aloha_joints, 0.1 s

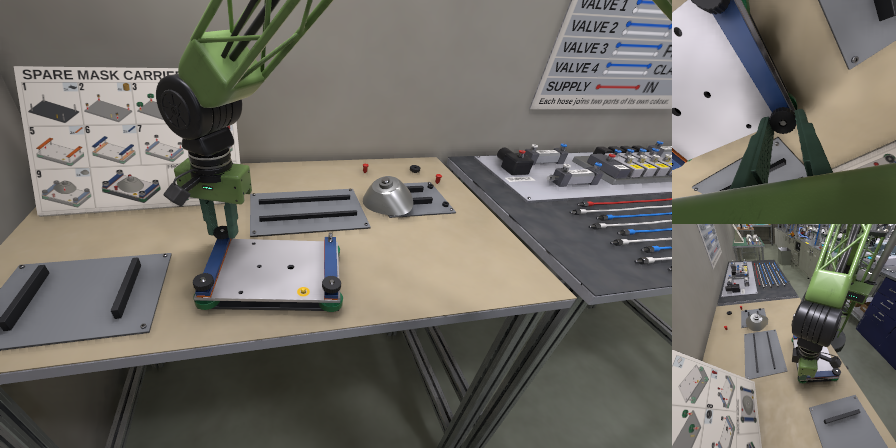R joints -10 50 84 0 46 -109, 968 164 45, 0 0 -100, 87 50 0, 29. Torso joints 641. Base. Camera 500 435 446, 49 -65 -58, -77 -64 6
[-0.179, 0.880, 1.463, -0.003, 0.802, -1.911, 0.27, 0.641, 0.000, 0.000, 0.000]

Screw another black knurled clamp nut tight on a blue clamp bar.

[-0.178, 0.879, 1.467, -0.001, 0.800, -1.564, 0.00, 0.641, 0.000, 0.000, 0.000]
